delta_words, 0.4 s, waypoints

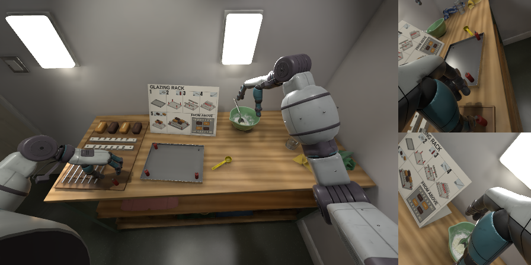R 240 446 600, 0 100 0, -43 0 90, 119, tips 21 -14 152, 30 130 154, 6 130 155. L -393 608 326, 1 100 0, -90 1 -44, 42, tips 22 -27 153, 34 -90 155, 9 -89 154. Base. Camera 727, 0 73 68, 100 0 0

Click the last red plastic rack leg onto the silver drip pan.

R up 1 tipaway 0t500500500i500500500m500500500 L left 9 down 29 near 1 tipleft 1 open 1t500500500i500501500m500499500 B500500500
